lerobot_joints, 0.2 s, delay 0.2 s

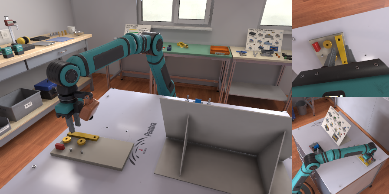R joints 16 24 71 0 85 -109, 868 -230 61, 0 0 -100, -100 -6 0, 30. Base. Camera 1367 232 520, -84 -28 -47, -31 95 0
{"j1.pos": 15.9, "j2.pos": 24.3, "j3.pos": 70.6, "j4.pos": 0.1, "j5.pos": 85.0, "j6.pos": -109.2, "grip.pos": 27, "forward.pos": 0.0, "left.pos": 0.0, "turn_left.pos": 0.0}

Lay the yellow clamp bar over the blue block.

{"j1.pos": 15.9, "j2.pos": 24.4, "j3.pos": 73.9, "j4.pos": 0.1, "j5.pos": 81.6, "j6.pos": -109.2, "grip.pos": 27, "forward.pos": 0.0, "left.pos": 0.0, "turn_left.pos": 0.0}
